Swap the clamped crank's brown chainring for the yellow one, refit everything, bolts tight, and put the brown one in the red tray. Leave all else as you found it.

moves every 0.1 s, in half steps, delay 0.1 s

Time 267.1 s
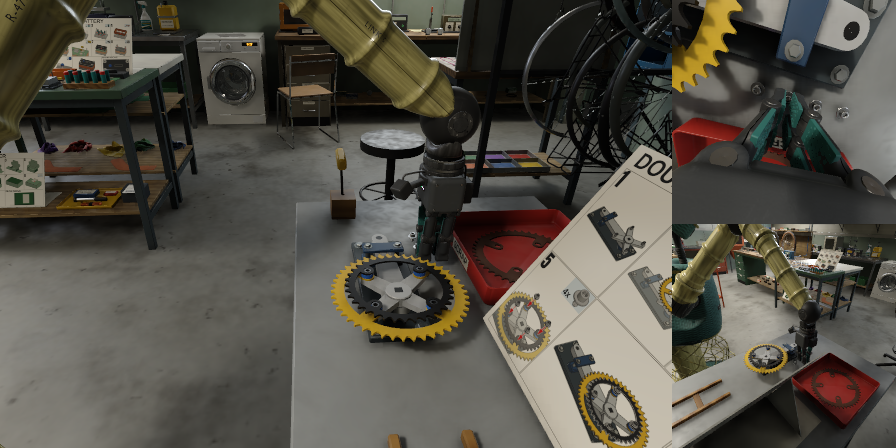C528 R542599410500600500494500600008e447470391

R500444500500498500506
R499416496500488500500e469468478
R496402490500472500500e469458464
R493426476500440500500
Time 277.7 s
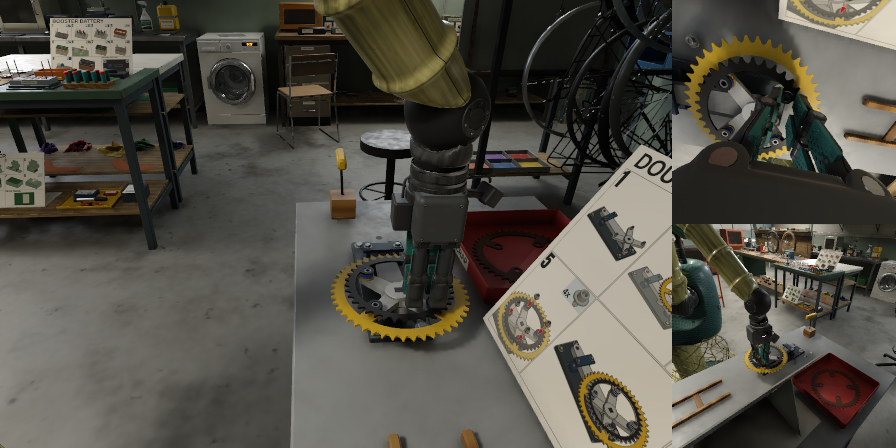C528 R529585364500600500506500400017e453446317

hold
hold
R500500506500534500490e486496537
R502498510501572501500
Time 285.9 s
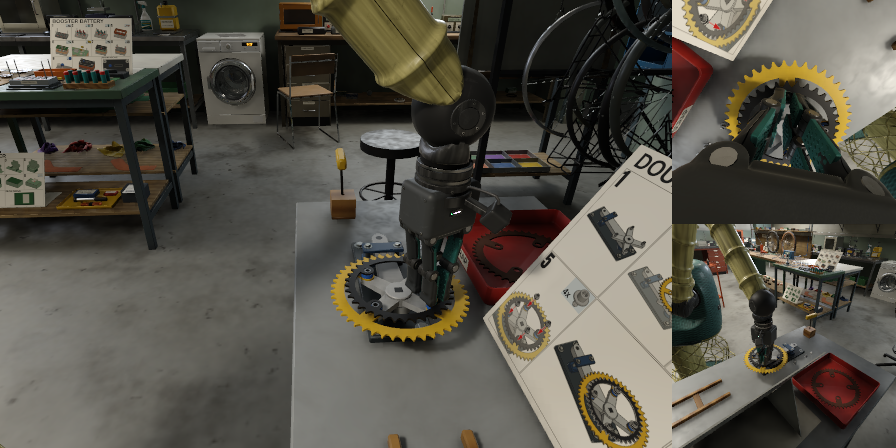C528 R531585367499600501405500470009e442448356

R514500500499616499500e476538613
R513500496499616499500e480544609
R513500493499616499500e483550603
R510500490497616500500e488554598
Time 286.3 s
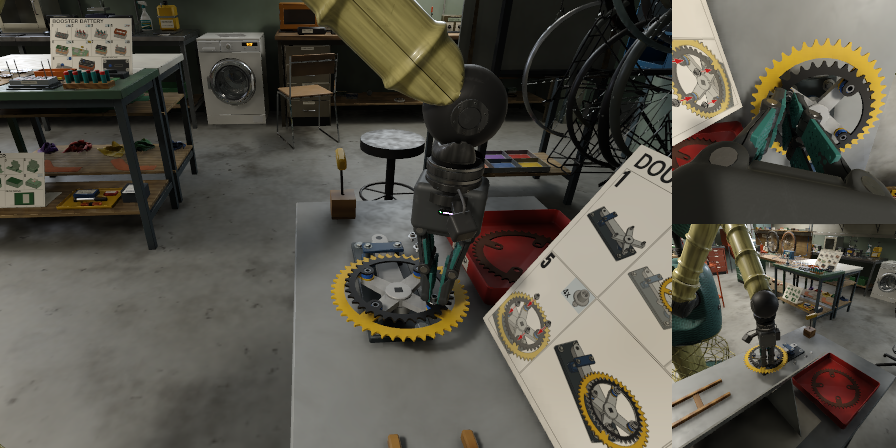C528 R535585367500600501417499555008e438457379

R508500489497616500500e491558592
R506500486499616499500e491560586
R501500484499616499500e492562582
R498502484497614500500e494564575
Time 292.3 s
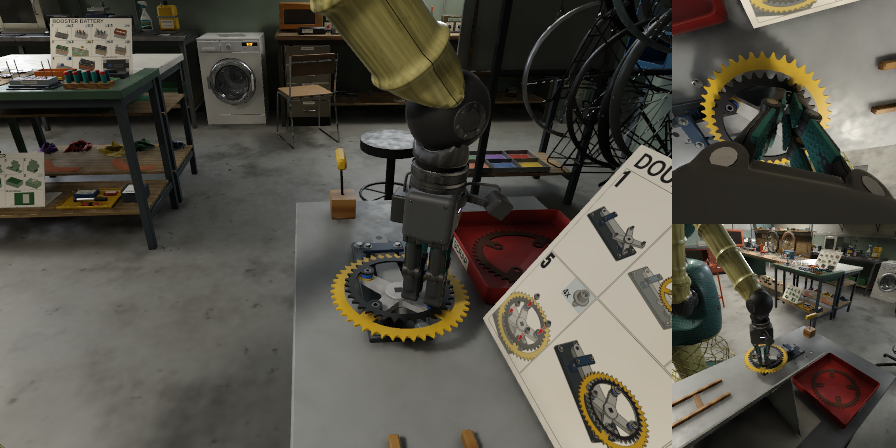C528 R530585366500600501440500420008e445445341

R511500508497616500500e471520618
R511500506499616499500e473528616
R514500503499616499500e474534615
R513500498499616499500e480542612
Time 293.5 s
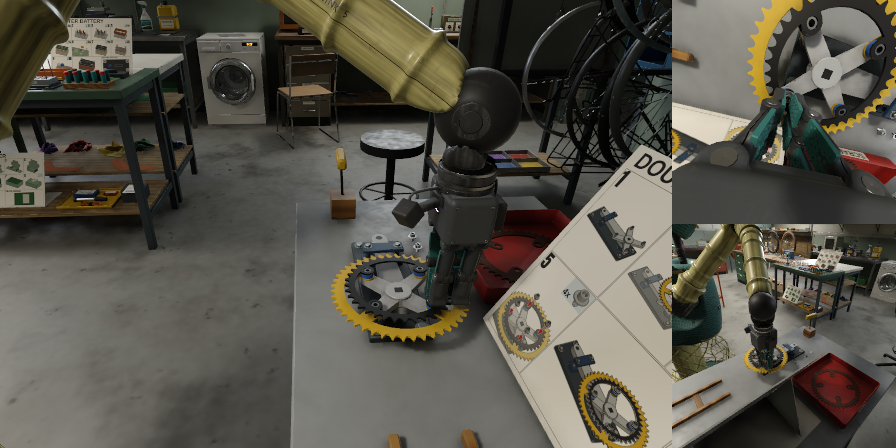C528 R536585363500600501516499599008e436474402

R493500487499616501500e496566564
R489500489499616501500e495566559
R489500492497616500500e492564554
R486500494497614500500e492562548
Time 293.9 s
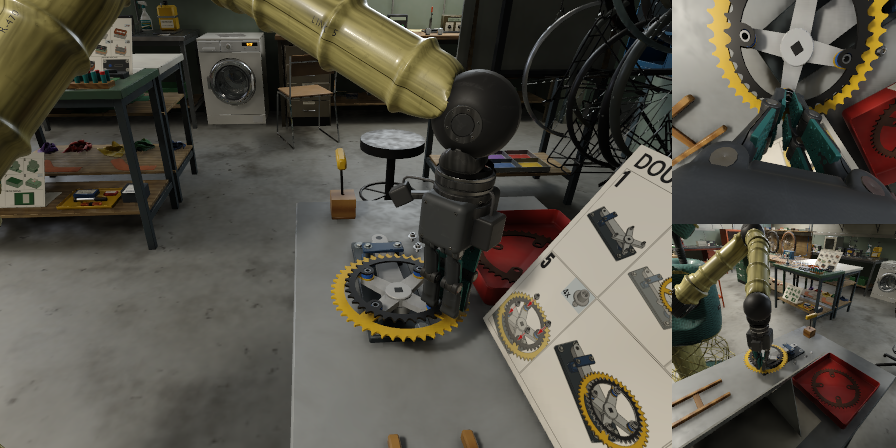C528 R534585361500600501587499550008e435487415

R486500497499610501500e492560545
R486502500499608501500e493556541
R486502503499606501500e493554538
R486502506499606501500e493554535
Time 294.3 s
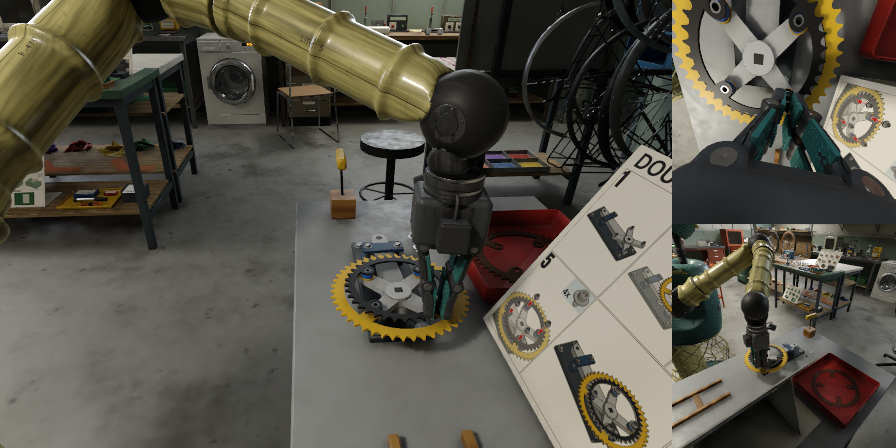C528 R532585360500600500596500470008e433499424

R487502507499606501500e492554531
R489502509500592500500e492546526
R492502509500574500500e495538520
R494502506499548501500
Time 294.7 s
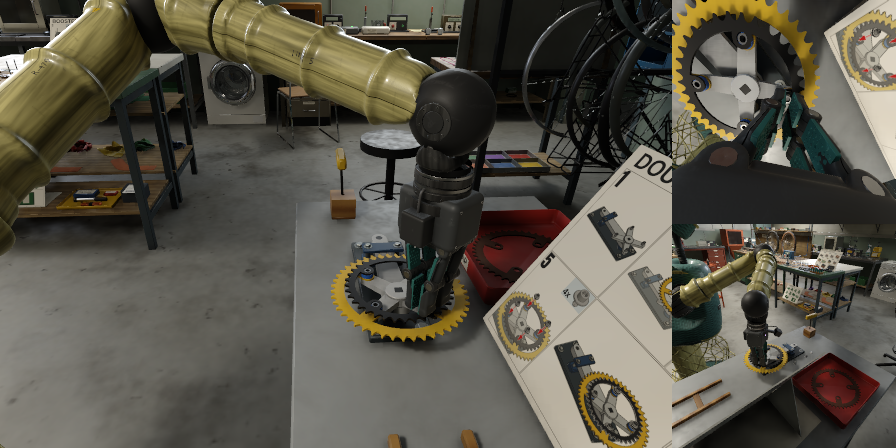C528 R530585362501600500559500420008e431507428

hold
hold
R499502501501500501514
R499498501
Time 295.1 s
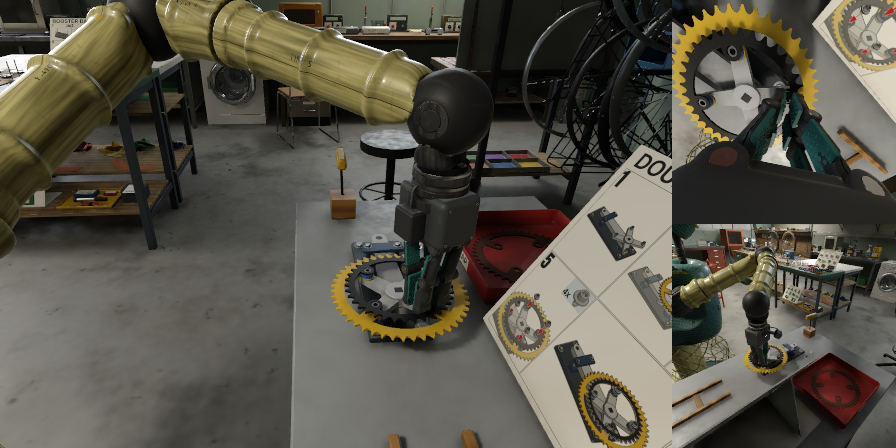C528 R529585362500600500547499411009e431510430

R499488499
R500476500500492500500
R506474517500458500500e490476493
R510480538500420500500e484470490
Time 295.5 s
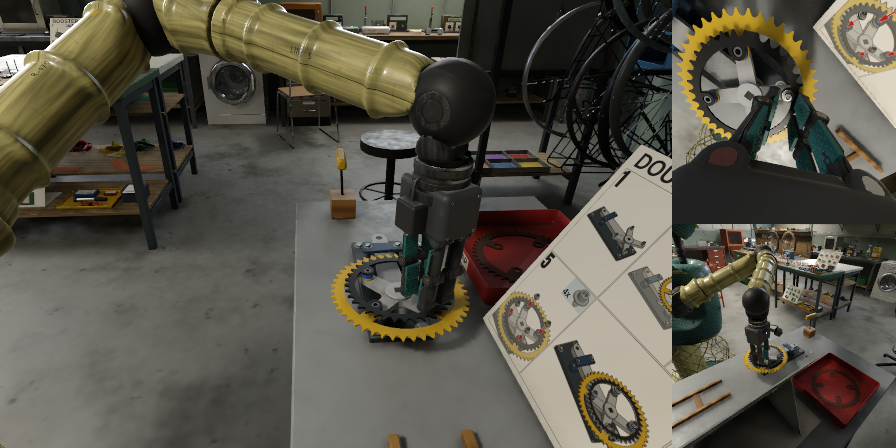C528 R530581364500600500558500418022e430507429

R516490558500398500500e477464489
R519496569500392500500e480466486
R522496578500388500500e483468486
R522498580500388500500e489470486
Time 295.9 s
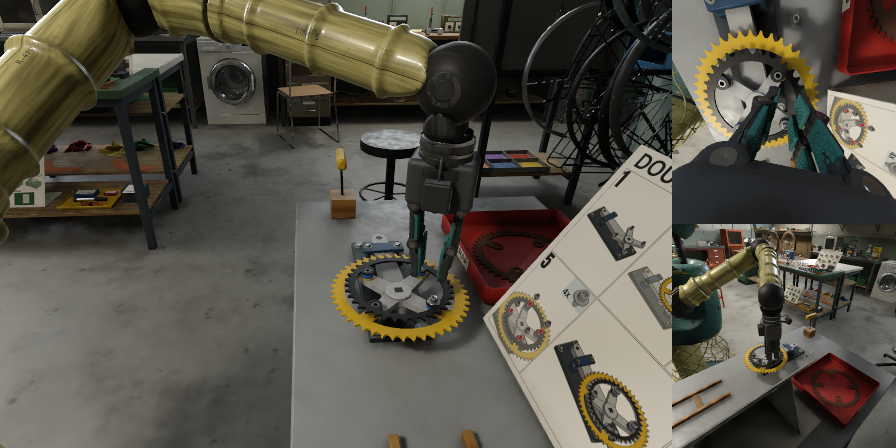C528 R534580378500600500599500485022e426500426

R522500583501388499500e493470485
R521500585501388499500e497470483
R522498589500388500500e500472483
R519498592500388500500e504474482
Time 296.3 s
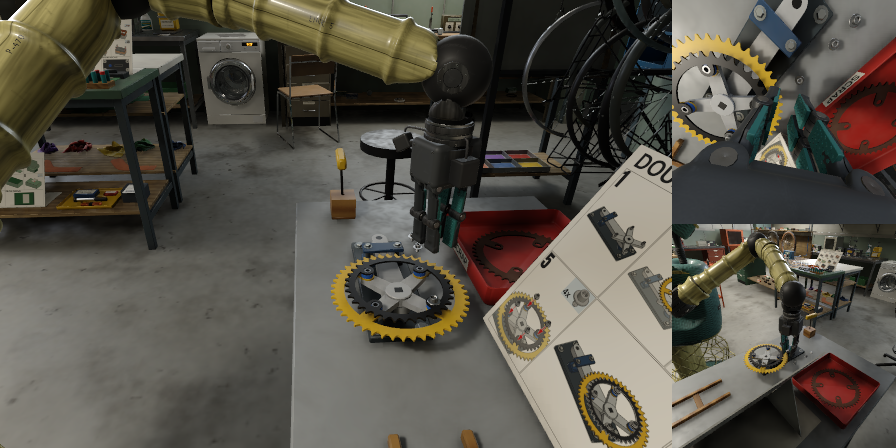C528 R539580397500600499576501565022e425494423

R516502595503388500500e506478483
R514510592503392500500e511476480
R509540573500414500500e524470473
R505570552501438499500
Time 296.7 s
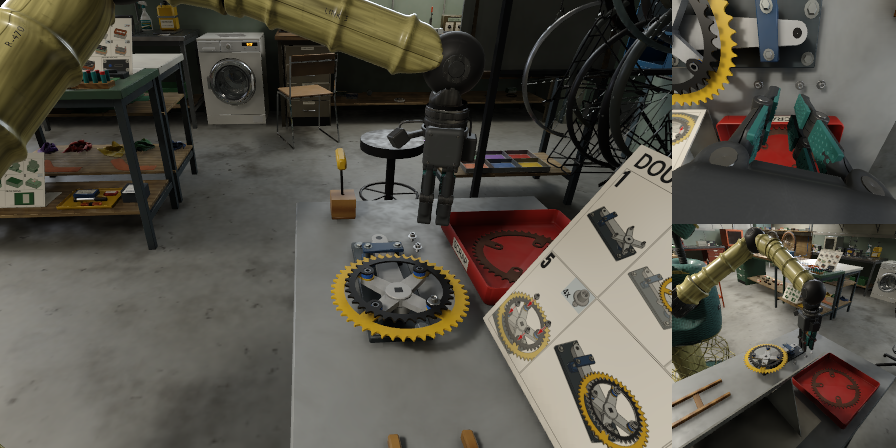C528 R542584416500600499508501600022e428489418

R502572527503468500500
R499558507
R499530499501500499500
hold
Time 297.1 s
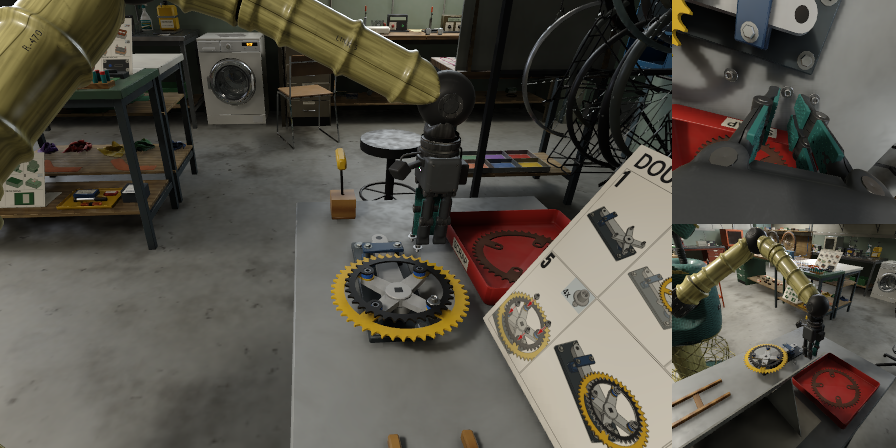C528 R542596420500600500494500600022e432490418

R499500499
hold
R499502499
R496510499
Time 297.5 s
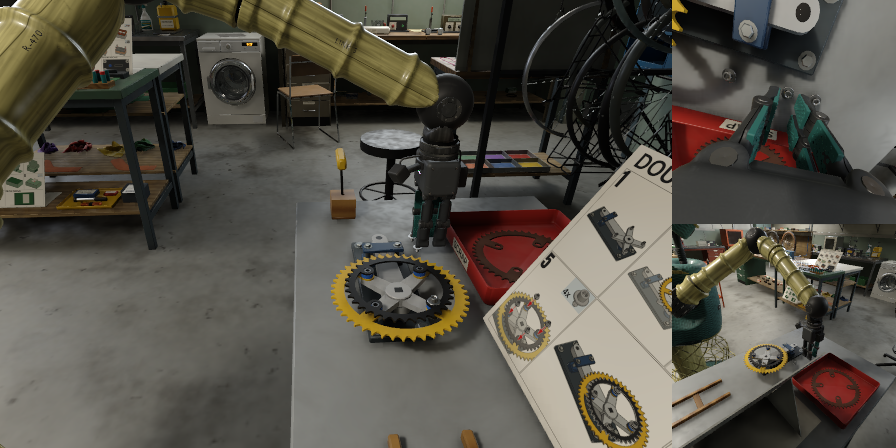C528 R542596420500600500494500600022e432490418

R494518500
R496514501
hold
hold
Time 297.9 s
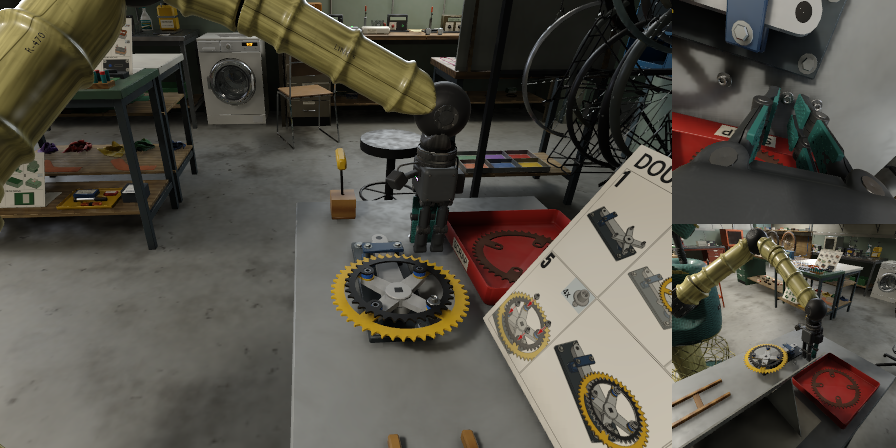C528 R542599420500600500494500600022e432491419

hold
R500500500
R500500500500500500485
hold
hold
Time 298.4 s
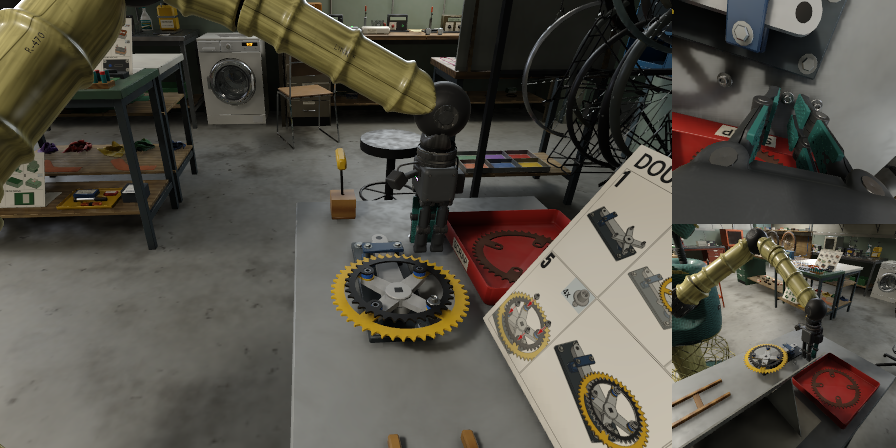C528 R542599420500600500494500600022e432491419

hold
R500486500
R500460500e490490496
R500430497500494500500e483476489
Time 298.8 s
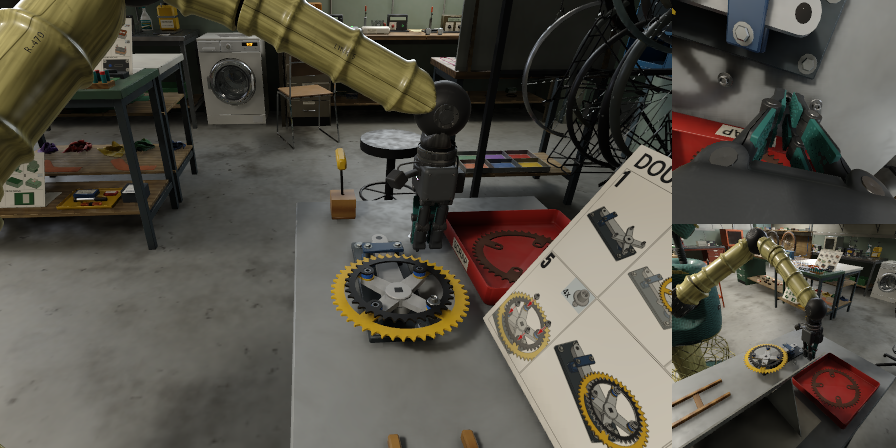C528 R542598420500600500494500600008e432491418

R496406496500482500500e480460478
R493414487500458500500e486448463
R490446473500422500500e497438449
R487476465499400501500e507434439
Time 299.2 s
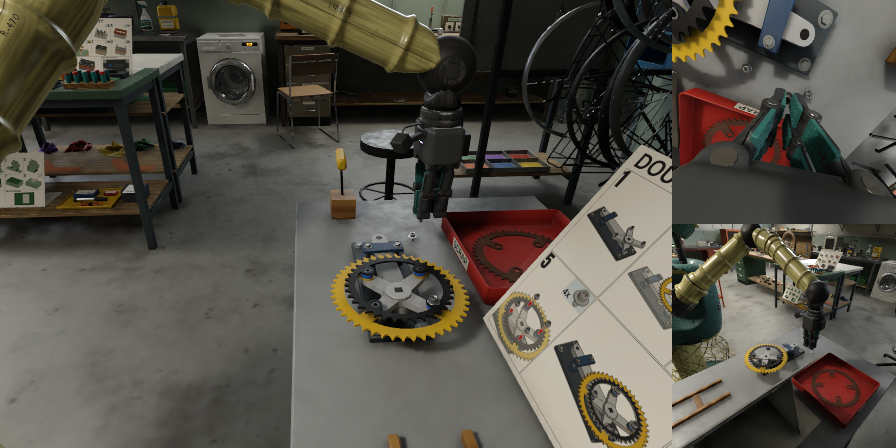C528 R541579418500600500470500595008e428479410

R483492461499394501500e511434432
R481498459500392500500e512436425
R478498456500392500500e513436418
R477498452500392500500e518438411
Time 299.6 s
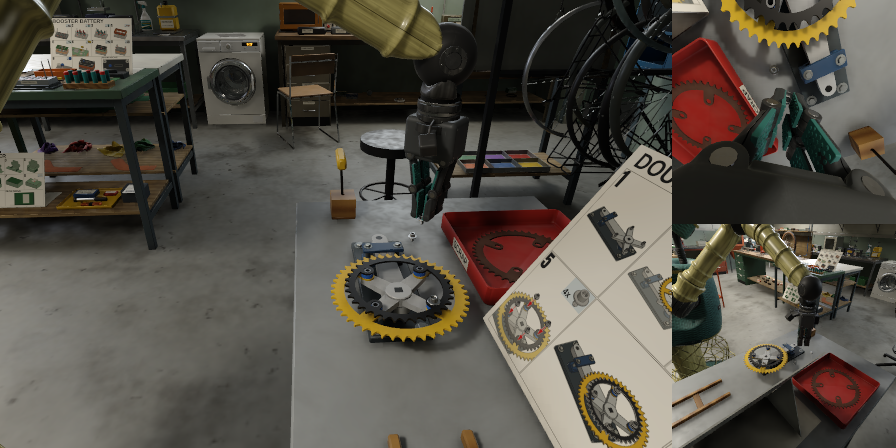C528 R537578409500600500410500544008e430465394

R477498452500392500500e519440404
R477498449500392500500e523442397
R477498446500392500500e527446389
R477500444499392501500e530454381
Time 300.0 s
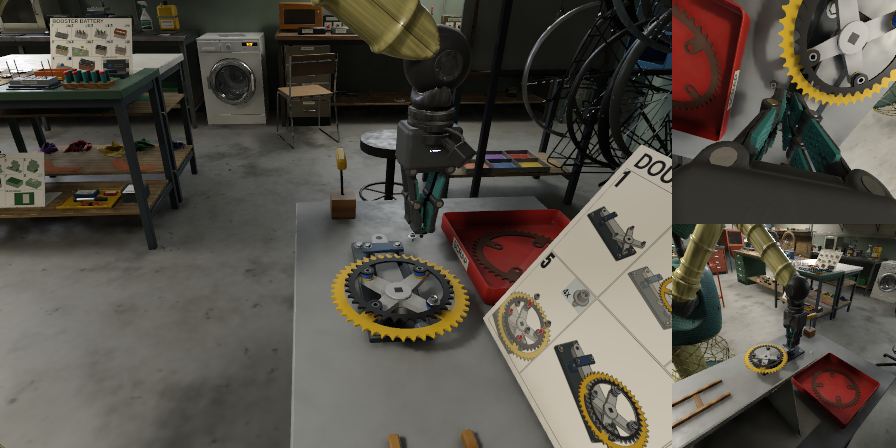C528 R532578398500600500407500464008e435452371

R480500441499392501500e531462377
R483508449500408500500e533474395
R488524466500438500500e533490432
R494526483500466500500e527502467
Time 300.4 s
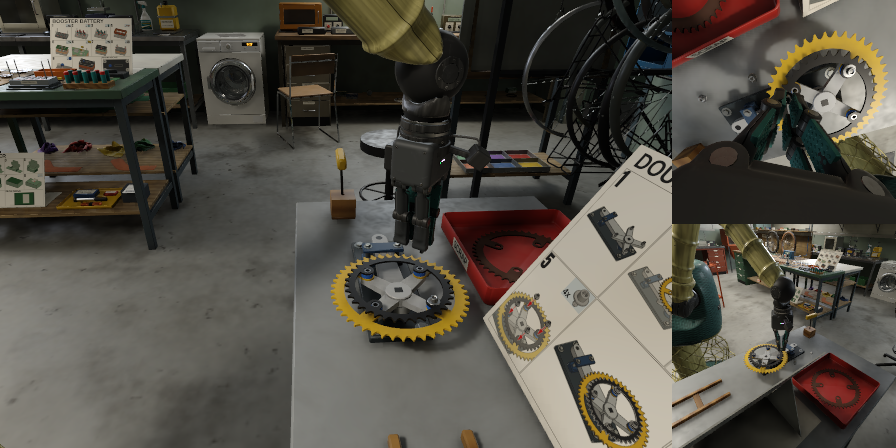C528 R529579387500600500450500413008e441446352

R497514494
R499502499
hold
hold
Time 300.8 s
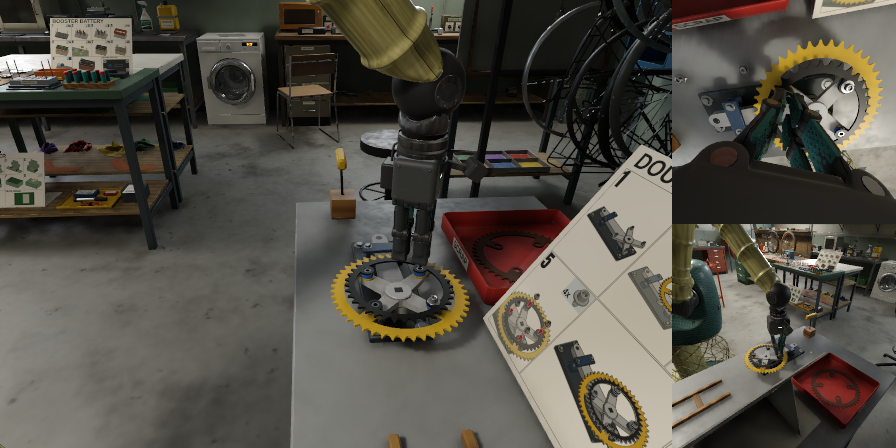C528 R528582385500600500464500407008e444446348

hold
R501500499
R501502499
R501504501
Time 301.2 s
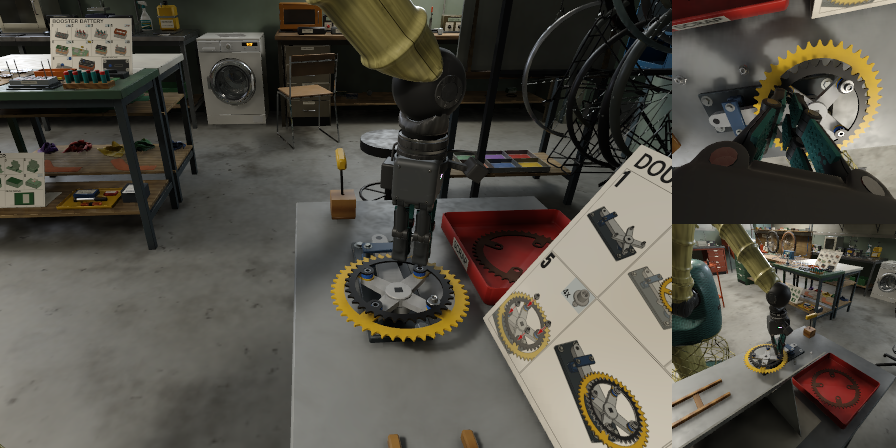C528 R528582384500600500463500407008e444446348

R501504501
R500504500
R499498501
R499498501
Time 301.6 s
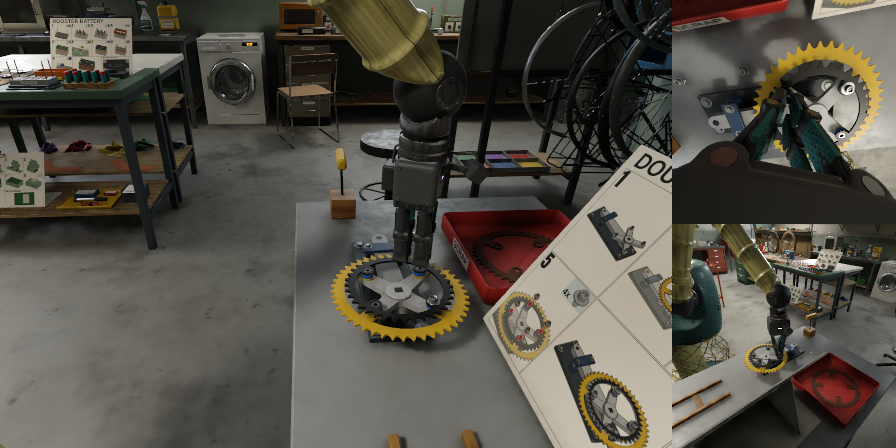C528 R528583385500600500463500407008e445447348

hold
hold
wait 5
R499500499
R499504499
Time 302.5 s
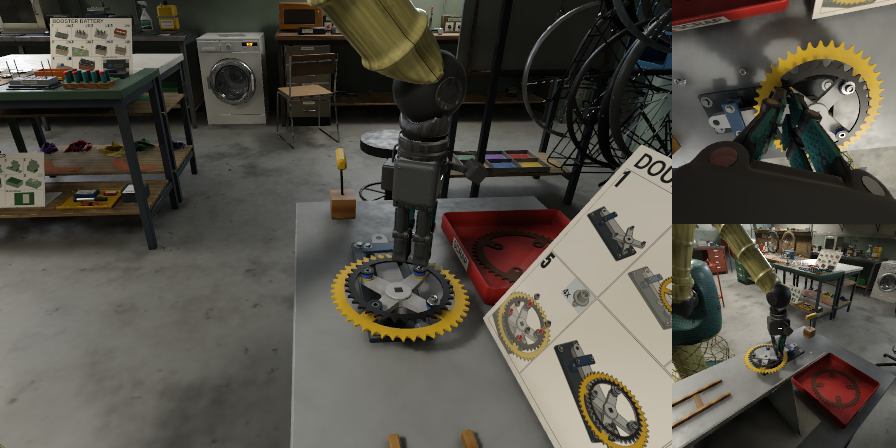C528 R528583385500600500463500407008e445447348

R500506500
R499506501
R499504501
R500504500
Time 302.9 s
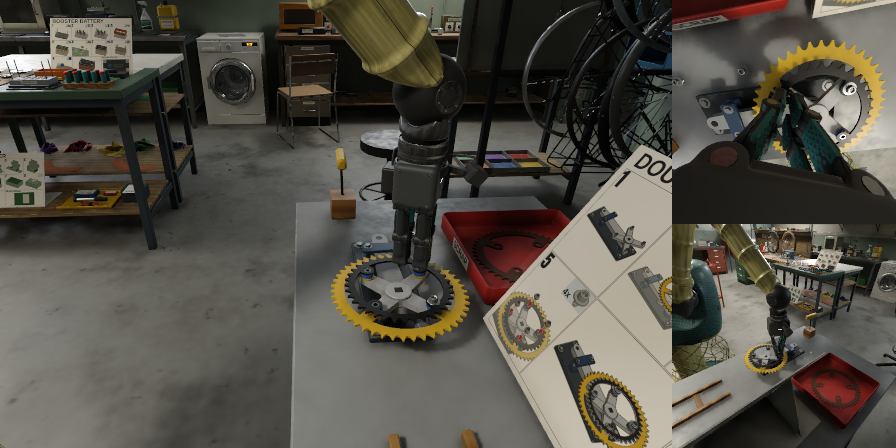C528 R528584385500600500463500407008e445447348

R500498500
hold
hold
hold
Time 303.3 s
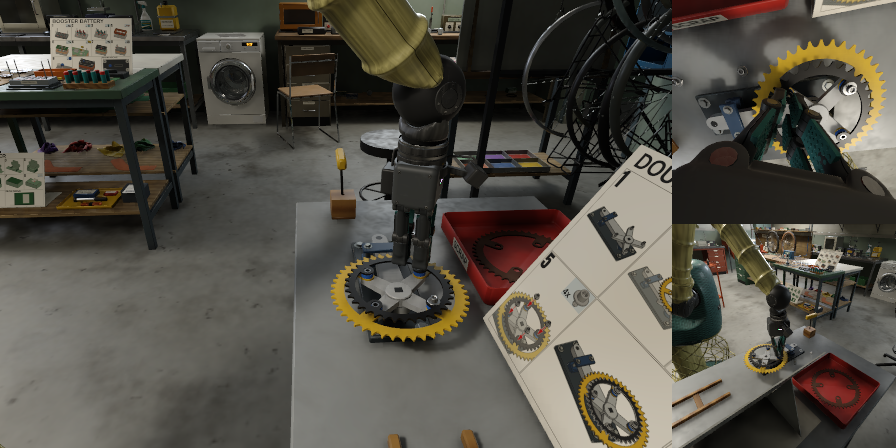C528 R528584385500600500463500407008e445447348

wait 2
R501498504500534500500
R503498508500570500500
R507498510497594500500e464518594
R510498510499610499500e459526611
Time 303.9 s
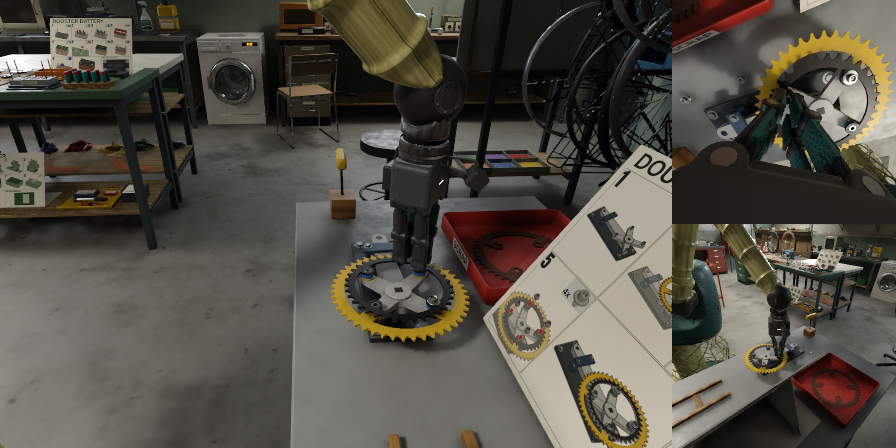C528 R529584386499600500434500425008e441449360

R513498507499616499500e460534609
R513498504499616499500e464540605
R514498500499616499500e468546601
R514498497499616499500e473550596
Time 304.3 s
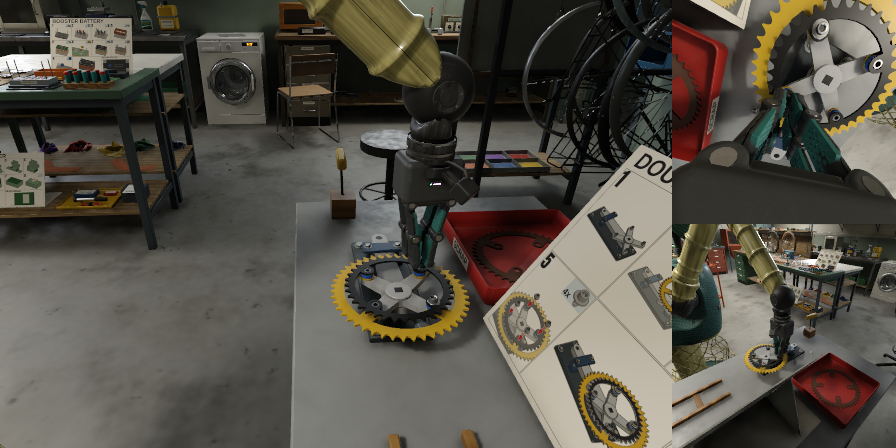C528 R531584387499600500400499503008e434457381

R514498494497616497500e475554591
R511498491497616497500e478556585
R510498490499616499500e482558581
R507498487497616500500e487560574
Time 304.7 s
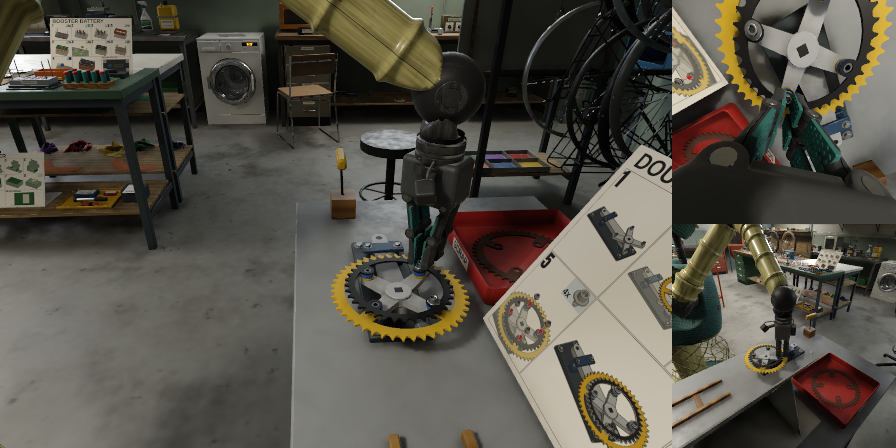C528 R534584386500600501439499579008e430469399

R504498487497614500500e485560567
R500498486499614499500e486560562
R497498486499616499500e488560558
R494498486497616500500e488558552
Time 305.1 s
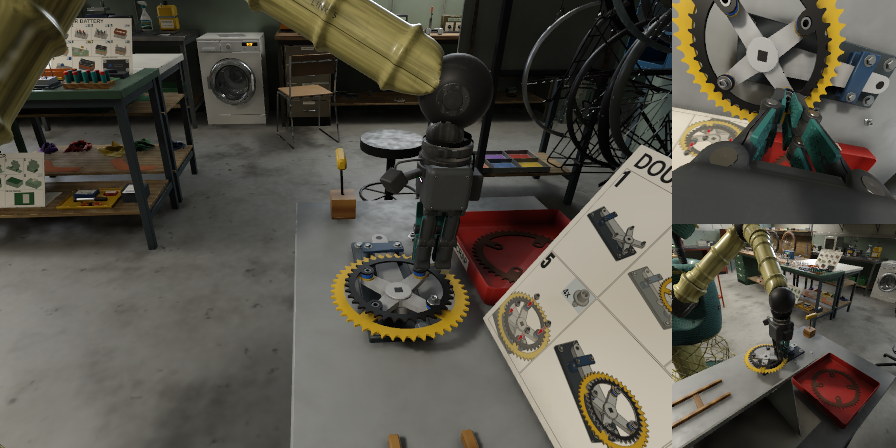C528 R535584383500600501522499598008e428481412

R491500489497614500500e488556547
R490500490497612500500e488554544
R487500493497610500500e488554541
R487500496499610501500e488552538
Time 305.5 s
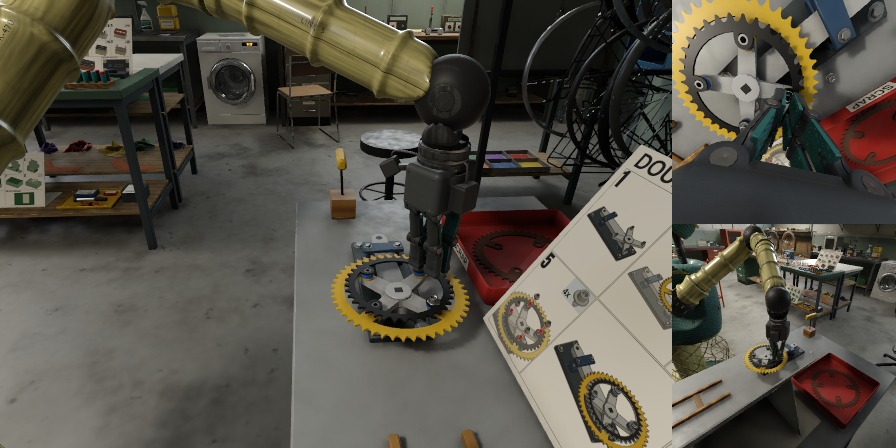C528 R533584380500600500583500555008e426490420

R487500499500610500500e488552535
R487500502499608499500e488550533
R487500504499606501500e488548530
R489500506499606501500e490548527
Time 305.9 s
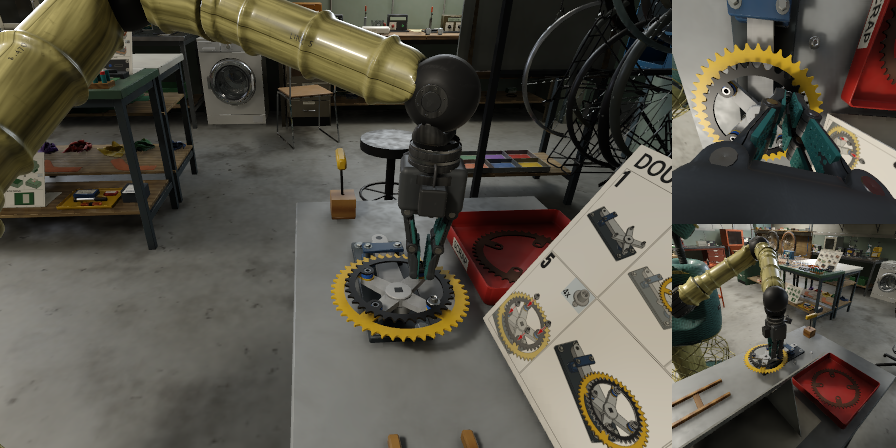C528 R530584380500600500594500467008e422503429

R490500507500606500500e490544524
R493500510500604500500e492542523
R493500510500598500500e493544521
R496500510500584500500
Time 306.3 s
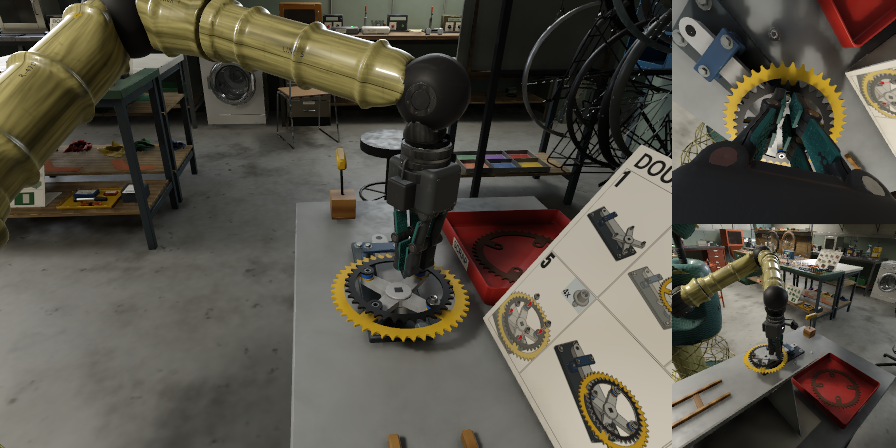C528 R528584382500600500542500409008e420513434

R497500509500564500500
R499500504500534500500
hold
hold
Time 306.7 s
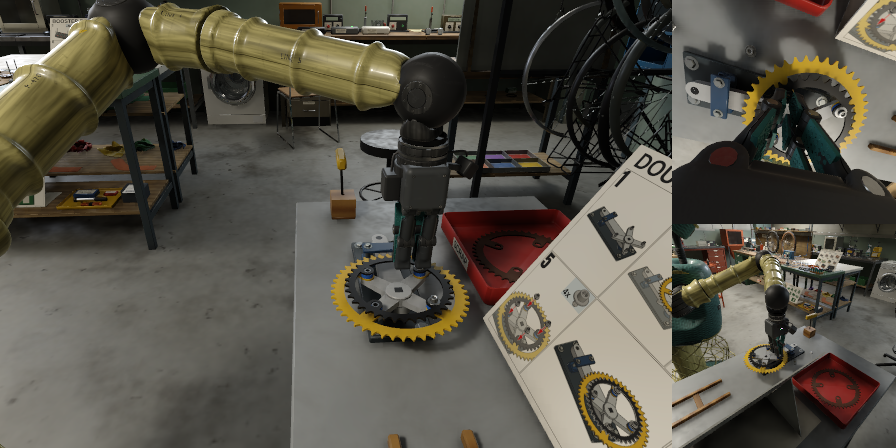C528 R528584383500600500505500400008e420516435

R500502500500494500509
R500502497500466500500e500492497
R501504493500434500500
R504504487500412500500e506468486
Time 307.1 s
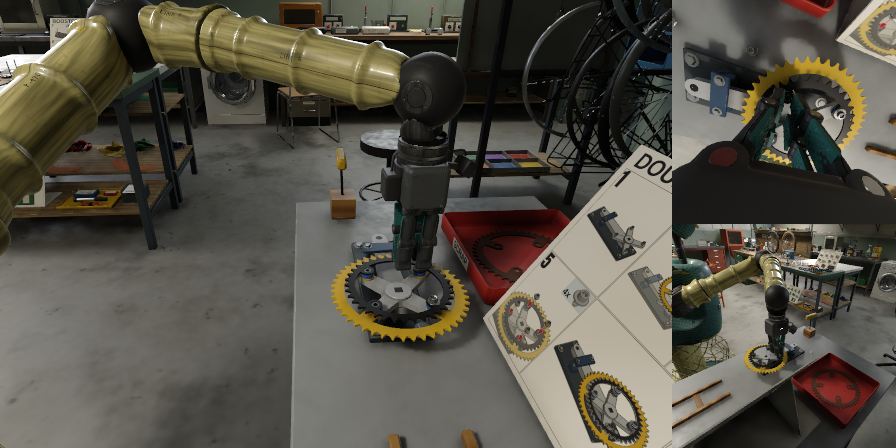C528 R528584383500600500522500403017e420513434

R506500486500402500500e510464482
R508498489500398500500e513460479
R510498493500396500500e513456476
R511498494500394500500e512454473
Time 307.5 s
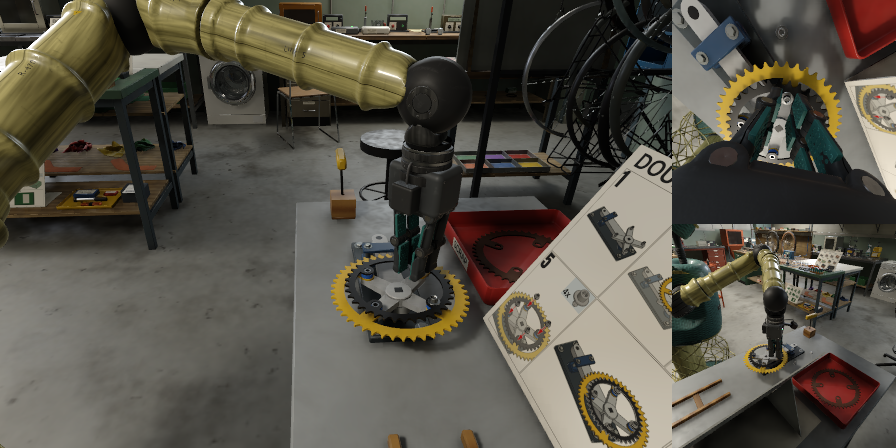C528 R530585380500600500583500444017e422505430

R513498496500394500500e512452470
R513498498500394500500e512454470
R511500503500392500500e511454469
R511500506500390500500e511452466
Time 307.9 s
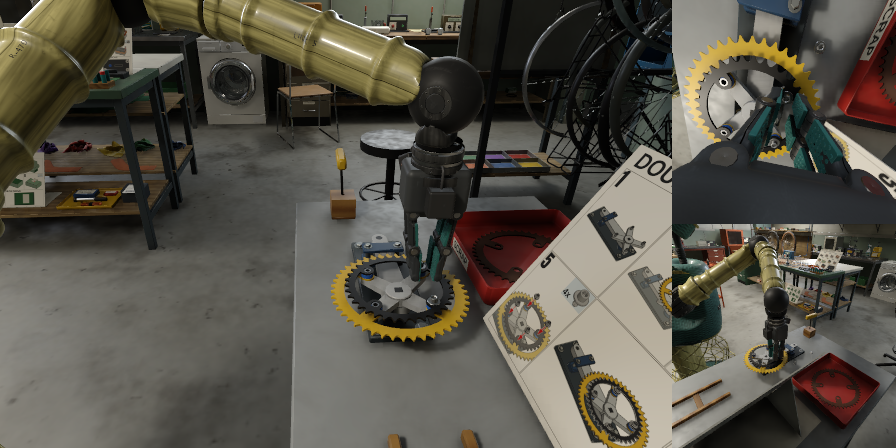C528 R532585380500600500598500521017e425495423

R511498508500390500500e508450463
R510498510500388500500e508448460
R506498511500386500500e508446457
R504498513500386500500e507446453
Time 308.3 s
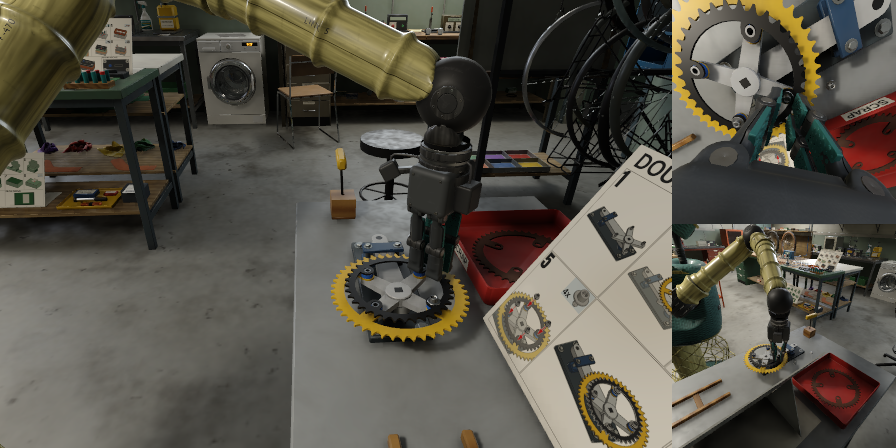C528 R535585382500600500549501587017e428483414

R502498513501384499500e508444449
R499498516501384499500e507444445
R494498514500384500500e508444441
R492498511500384500500e511444435
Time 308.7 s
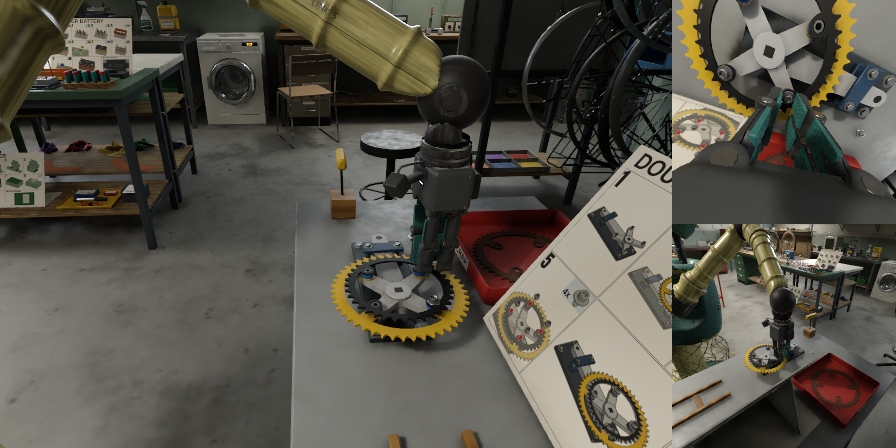C528 R535585384500600500475500597017e429474406

R490498510500384500500e514442429
R487498510500384500500e516444423
R485498507500384500500e518448416
R484498502500384500500e520450411
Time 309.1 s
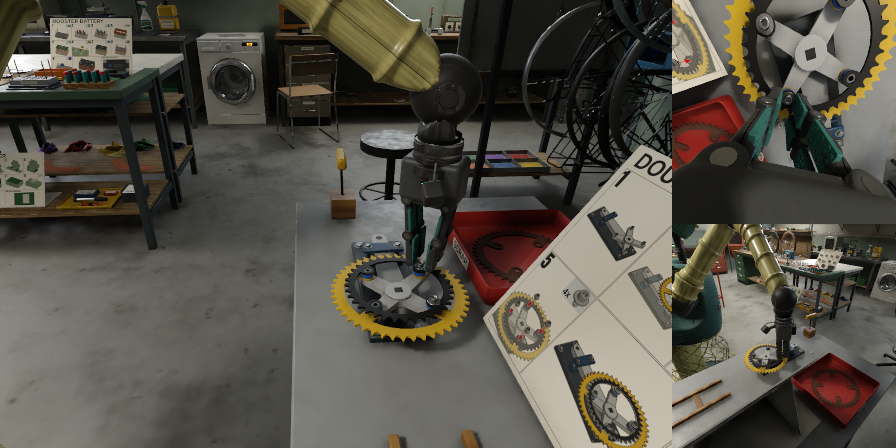C528 R533585387500600500409500541017e432462390

R484500499501384501500e527454406
R484500496501386501500e532458402
R487500493500386500500e533464398
R489498492500390500500e534472399
